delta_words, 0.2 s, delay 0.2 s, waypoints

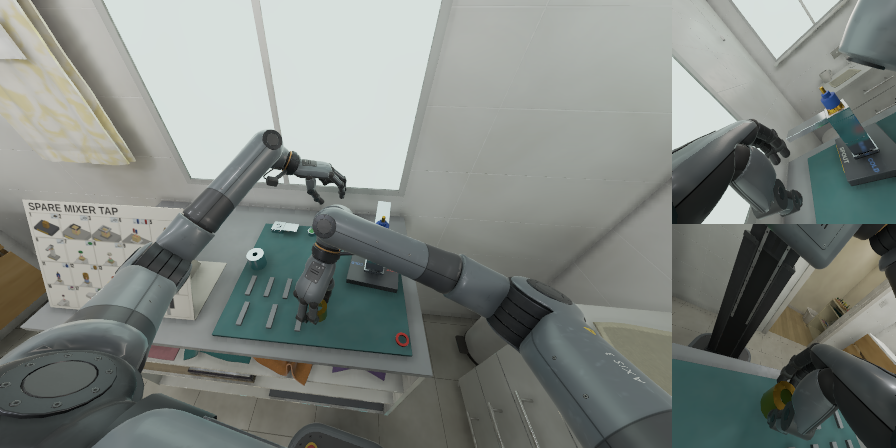R -41 517 262, 0 100 0, -54 0 -84, 35, tips 17 21 123, 26 71 125, 6 73 124, -13 41 57. L -16 395 552, 35 94 5, -93 35 -12, 47, tips 17 -15 124, 26 -78 125, 6 -78 125, -13 -41 66. Base. Head 15 43. Camera 599, 0 68 74, 100 0 0

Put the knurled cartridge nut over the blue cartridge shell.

R right 49 up 91 away 50 cw 11 close 14t502523494i499487497m500489497r500500500 L right 0 close 1t500500500i500500500m500501499r500500500 B500500500
